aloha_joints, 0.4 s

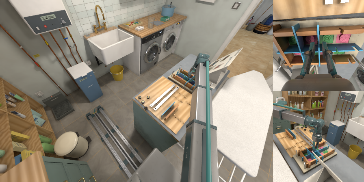R joints -25 93 206 208 0 -92 27, 842 369 932, 0 0 -100, 3 100 0, 20. Torso joints 630. Base. Camera 6 225 1613, 42 45 -79, 73 -68 0
[-0.435, 1.617, 0.206, 0.208, 0.004, -1.614, 0.466, 0.21, 0.630, 0.000, 0.000, 0.000]

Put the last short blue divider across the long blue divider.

[-0.478, 1.659, 0.161, 0.162, 0.003, -1.660, 0.504, 0.21, 0.630, 0.000, 0.000, 0.000]
